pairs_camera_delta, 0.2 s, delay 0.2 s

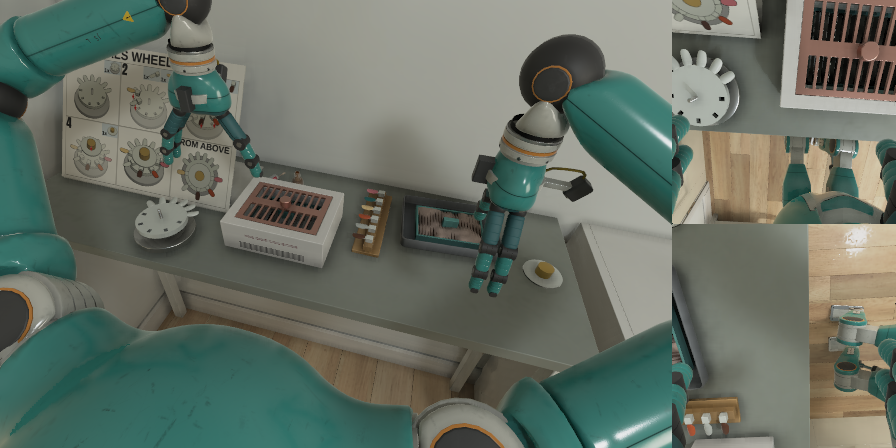R 207 29 516, -6 75 66, -25 63 -73, 126, tips 0 -75 146, 12 74 146, -12 74 146. L -201 -103 598, -6 74 67, 97 20 -14, 126, tips 0 75 146, 12 -74 147, -12 -74 146. Base. Camera 1326, 6 -74 -67

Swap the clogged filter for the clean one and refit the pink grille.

done
